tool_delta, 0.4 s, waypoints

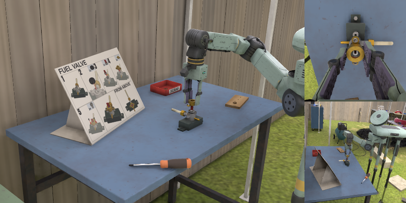R 181 515 1409, 0 100 0, -75 0 66, 32. Base. Camera 631, 1 35 94, 100 -3 0

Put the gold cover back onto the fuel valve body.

R499499508499500500468 B500500500
